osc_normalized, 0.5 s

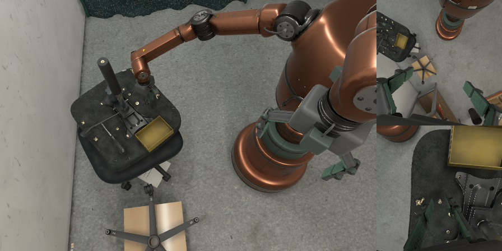R 381 -723 638, 0 1 -100, 98 17 0, 36. L 553 -43 1329, 0 0 -100, 0 100 0, 138. Camera 819 -111 1817, -34 -26 -90, -61 79 0

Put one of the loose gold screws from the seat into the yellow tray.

[0.005, -0.025, -0.139, 0.000, 0.000, 0.000, 0.48, 0.000, 0.000, 0.000, 0.000, 0.000, 0.000, -1.00]
